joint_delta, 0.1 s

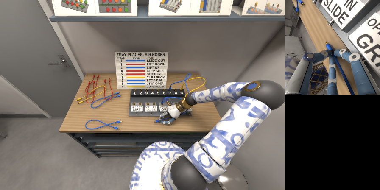R joints 54 51 40 118 5 44 52, 390 22 22, -16 65 -74, 18 -72 -67, 6, tips 0 -12 146, 10 7 147, -8 4 147. Torso joints 595. Base. Head 0 50. Camera 17 151 735, 64 0 -77, 0 -100 0

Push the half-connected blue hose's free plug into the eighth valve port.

R500501499500500500501497t500500499i496499498m501500500 B500500500
